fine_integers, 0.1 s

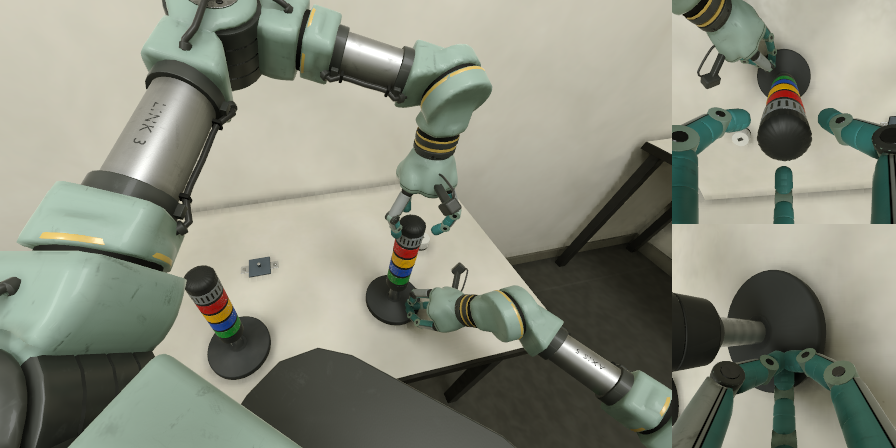R 478 38 774, 20 62 -76, -23 -72 -65, 0, tips 0 -5 147, 6 3 146, -4 3 146. L 493 87 1023, 0 0 -100, -90 43 0, 67, tips 0 42 147, 36 -21 146, -36 -21 147. Base. Head 28 45. Camera 96 38 1394, 62 33 -71, 47 -88 0
47793,3782,77441,-24102,3697,-1368,0,0,-511,14657,551,289,14577,-439,278,14638,49313,8744,102327,-16713,26592,42,6730,0,4184,14660,3552,-2081,14628,-3620,-2116,14680,0,0,0,4893,7868

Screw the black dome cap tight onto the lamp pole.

47842,3713,76765,-24189,3750,-1348,5022,0,2712,12125,-3020,-1714,10828,3297,-1909,10667,49343,8780,102106,-16717,26600,52,6843,0,4238,14660,3612,-2100,14633,-3686,-2140,14683,-5,1,-1,4884,7868
